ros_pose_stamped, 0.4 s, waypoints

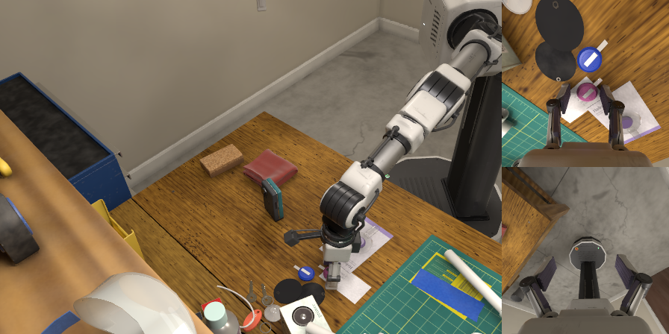R 648 14 287, 0 0 -100, 0 -100 0, 96. L 503 790 17, 10 0 -100, 0 -100 0, 52. Camera 557 1392 915, 10 -72 -68, -99 -4 -11
right_pose: {position: {x: 0.6484, y: 0.0141, z: 0.2868}, orientation: {x: 1.000, y: 0.000, z: -0.001, w: 0.002}}
right_gripper: {position: 0.0960}
left_pose: {position: {x: 0.5034, y: 0.7898, z: 0.0168}, orientation: {x: -0.999, y: 0.000, z: -0.049, w: 0.001}}
left_gripper: {position: 0.0516}

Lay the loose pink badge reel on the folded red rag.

right_pose: {position: {x: 0.6482, y: 0.0138, z: 0.2870}, orientation: {x: 1.000, y: 0.000, z: -0.001, w: 0.002}}
left_pose: {position: {x: 0.5024, y: 0.7876, z: 0.0179}, orientation: {x: -0.999, y: 0.000, z: -0.049, w: 0.001}}
